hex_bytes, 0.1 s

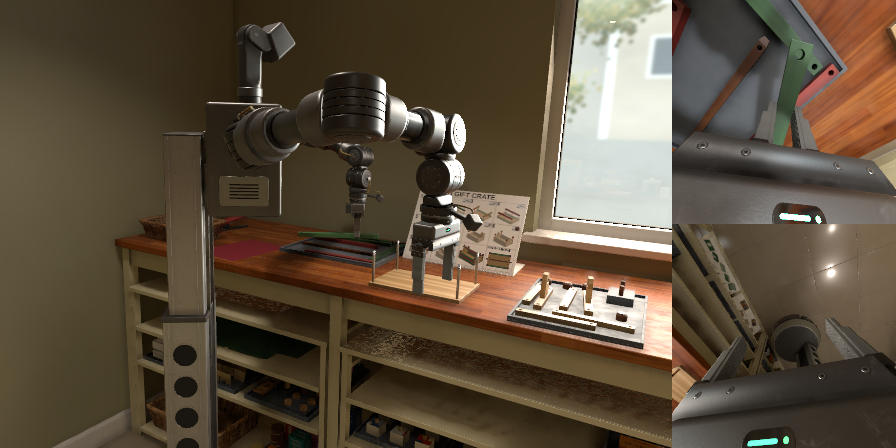R 203 306 1005, 0 100 0, -63 0 -78, 110. L 90 408 1922, 1 100 1, -2 1 -100, 21. Base. Camera 515, 1 19 98, 100 -3 0

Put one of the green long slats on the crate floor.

80080080080080080000086B8A77B77FC7E9646FFC800800800
